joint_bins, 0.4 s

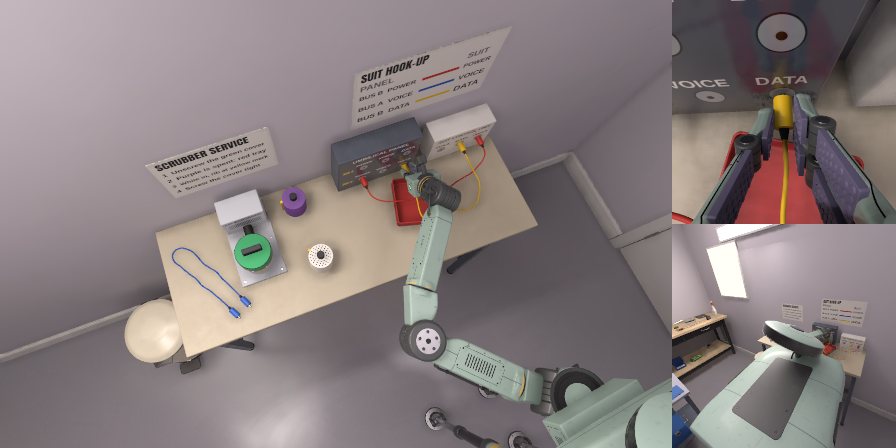R joints -48 98 85 90 107 61 -40, 939 -3 69, 67 -11 -74, -15 -99 0, 16. Torso joints 587. Base. Camera 537 455 1268, 28 -14 -95, -44 -90 0

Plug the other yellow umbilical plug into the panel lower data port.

131 128 128 123 127 128 130 0 128 128 128 128
